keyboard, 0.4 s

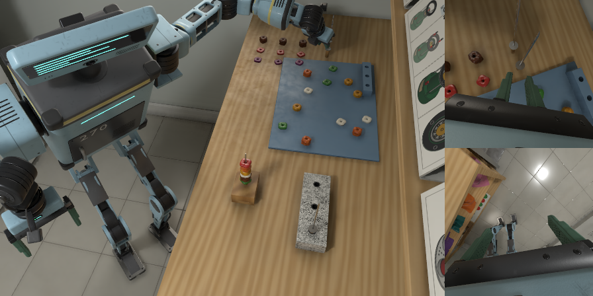R -421 812 453, 0 100 0, -78 0 -63, 110. L 354 964 1357, 39 82 43, 74 0 -67, 26. Base. Camera 1055, -3 76 65, 100 4 0

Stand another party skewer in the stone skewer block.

L> d9 f10 w10
